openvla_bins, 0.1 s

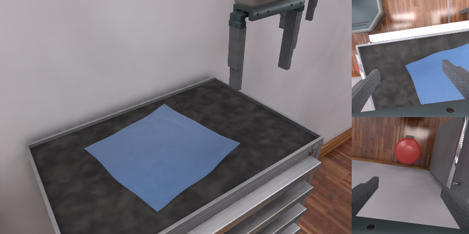R 419 -335 1008, 5 83 56, -83 34 -43, 128. L 171 -90 580, 5 82 57, -83 35 -43, 128. Camera 1468, -5 -83 -56

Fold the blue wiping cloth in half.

128 128 128 128 128 128 255 124 130 127 129 127 126 255
